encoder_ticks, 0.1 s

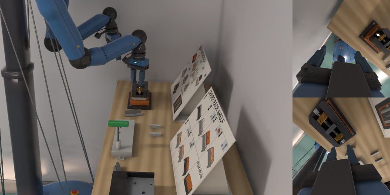R joints -41 19 86 1 -104 -19, 431 95 995, 0 1 -100, 87 -49 -1, 36. L joints 29 -19 137 0 -111 -1, 294 333 1051, 11 6 -99, 47 -88 0, 94. Torso joints 845. Base. Camera 499 -1695 1700, -1 92 -40, 100 3 4
1579,2259,3022,2054,869,1829,36,2377,1836,3608,2049,784,2039,94,845,0,0,2048

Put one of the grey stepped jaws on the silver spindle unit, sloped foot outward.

1612,2212,3080,2052,853,1978,36,2377,1836,3608,2049,784,2038,94,845,0,0,2048
